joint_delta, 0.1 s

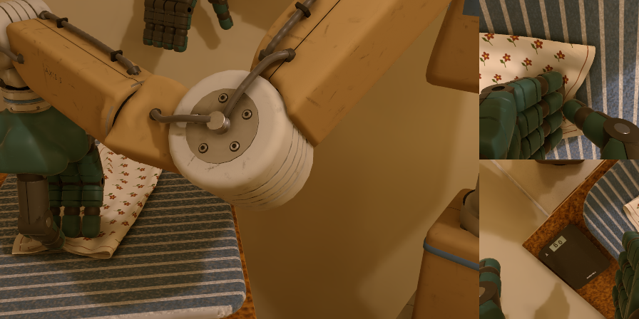R joints 68 -7 48 7 -111 -65, 645 4 266, 0 0 -100, 0 100 0, 156, tips 0 -96 181, 43 93 184, 14 93 184, -14 93 184, -43 93 184. L joints 15 43 87 43 -102 -51, 471 485 109, 0 0 -100, -60 80 0, 0, tips 0 18 180, 43 -6 183, 14 -6 183, -14 -6 183, -43 -6 183. Torso joints 739. Camera -94 785 515, 56 -69 -46, -78 -62 -1

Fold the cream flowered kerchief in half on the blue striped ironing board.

R502500497501501500500 L498496494499506497500t500495500i500502501m500502501r500502501l500502501
